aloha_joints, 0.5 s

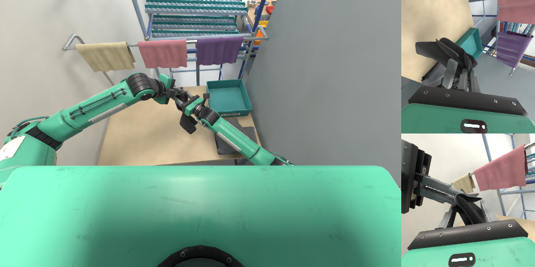R joints 23 13 -50 94 -160 1 -163, 612 113 392, 63 76 13, 77 -61 -19, 60. L joints 50 46 -62 120 43 -58 -58, 595 107 429, 57 -47 -67, 55 -40 74, 5. Torso joints 929. Base. Head 0 62. Camera 120 1 900, 47 0 -88, 0 -100 0
[0.875, 0.804, -1.075, 2.095, 0.755, -1.013, -1.008, 0.05, 0.401, 0.229, -0.879, 1.636, -2.797, 0.018, -2.837, 0.54, 0.929, 0.000, 0.000, 0.000, -0.001, 1.082]

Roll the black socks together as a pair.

[0.876, 0.804, -1.076, 2.095, 0.755, -1.012, -1.009, 0.03, 0.402, 0.229, -0.879, 1.635, -2.797, 0.019, -2.836, 0.18, 0.929, 0.000, 0.000, 0.000, -0.002, 1.082]
